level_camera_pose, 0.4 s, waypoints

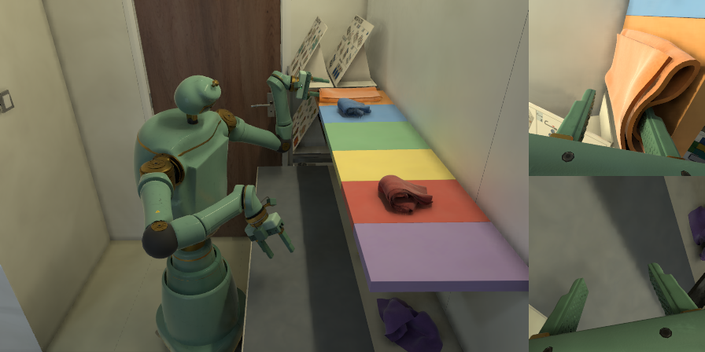R 24 797 946, 50 85 -18, 80 -53 -29, 70. L 246 491 1647, 98 18 3, -18 98 -1, 49. Base. Camera 1767, -2 49 87, 100 3 0
R506699486550585482580447471070 L561623662598518503482598499049 B500500500

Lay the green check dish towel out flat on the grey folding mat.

L554622662598517503483598499053
